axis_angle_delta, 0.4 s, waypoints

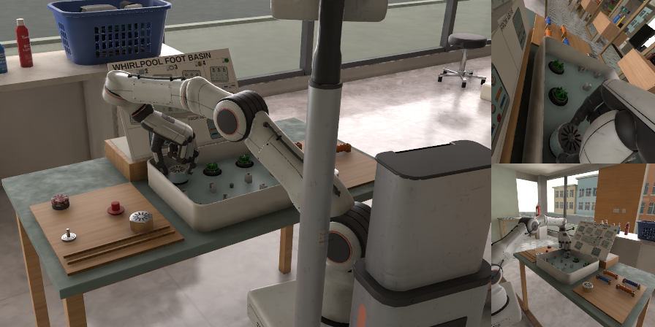R 649 220 51, -1 -3 -100, -30 -95 3, 31, tips 21 31 176, 21 102 178, 9 64 89, -14 60 79, -31 59 73. Base. Camera -795 582 754, 84 -34 -42, -36 -93 2

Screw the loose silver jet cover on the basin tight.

position: 0.0 -0.1 0.3; rotation: -0.30 0.92 -0.23 0.1; gripper: 1.7; thumb: 0.1 0.4 0.0; index: 0.0 -0.4 0.0; middle: 0.0 -0.1 0.0; ring: 0.0 0.0 0.0; little: 0.1 0.0 0.1
